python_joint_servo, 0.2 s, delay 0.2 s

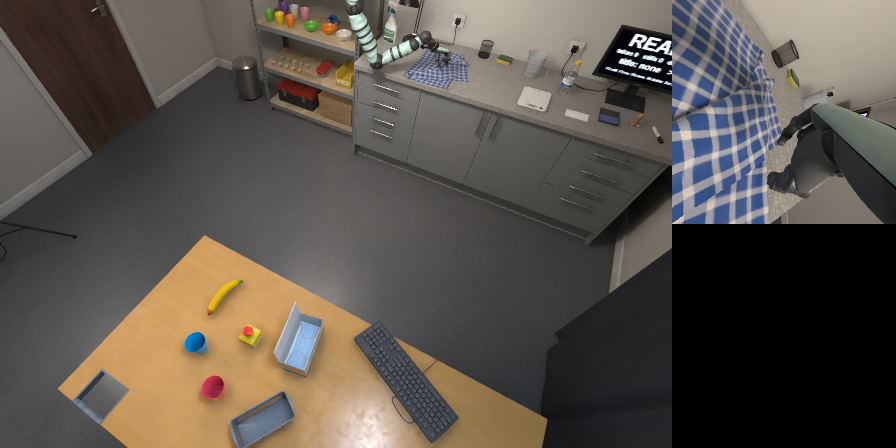R joints -28 20 107 0 -77 -37, 535 271 154, 43 -18 -89, 55 83 9, 24, tips 15 19 124, 23 73 125, 5 43 74, -11 40 66, -27 37 59. Torso joints 317. Base. Camera 1042 -2018 1442, -30 51 -80, 87 50 0
arm.servo_j([-0.483, 0.345, 1.860, 0.008, -1.342, -0.647])
arm.gripper.move(0.024)
arm.move_thumb(0.015, 0.019, 0.124)
arm.move_index(0.023, 0.073, 0.125)
arm.move_middle(0.005, 0.043, 0.074)
arm.move_ring(-0.011, 0.040, 0.066)
arm.move_little(-0.027, 0.037, 0.059)
torso.move(0.317)
base.move(0.000, 0.000, 0.000)

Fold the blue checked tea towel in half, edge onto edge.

arm.servo_j([-0.345, 0.503, 1.632, -0.567, -1.313, 0.106])
arm.move_middle(0.005, 0.044, 0.075)
arm.move_ring(-0.012, 0.040, 0.065)
arm.move_little(-0.027, 0.038, 0.059)
